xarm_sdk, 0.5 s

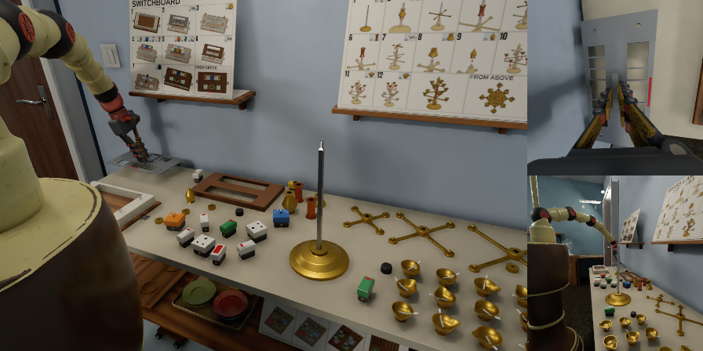R 809 318 76, 21 -18 -96, -96 16 -24, 12. Base. Camera -256 -534 593, 85 28 -45, 29 -96 -5
arm.set_servo_cartesian([808.8, 318.1, 75.8, -166.1, -8.1, -101.6])
arm.set_gripper_position(74)
base.move(0.0, 0.0, 0.0)

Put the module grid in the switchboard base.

arm.set_servo_cartesian([732.9, 318.2, 111.1, -166.1, -8.1, -101.6])
arm.set_gripper_position(3)
base.move(0.2, 0.2, 0.0)
